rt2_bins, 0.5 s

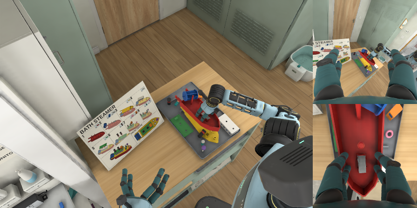R 352 -427 145, 12 -8 -99, -45 -89 1, 61, tips 19 -46 137, 19 31 138, -19 31 138, -19 -45 138. L 416 72 493, 25 -95 -18, -87 -30 38, 112, tips 19 66 131, 19 -66 131, -19 -66 131, -19 66 131. Base. Camera 254 215 1241, 28 -45 -85, -89 -45 -6

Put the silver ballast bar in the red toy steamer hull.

0 137 147 129 120 131 157 0 128 128 128 128 128 128 128 128 128 128 128 128 128 128 128 128 128 128 0 128 128 128 128 128 128 128 128 128 128 128 128 128 128 128
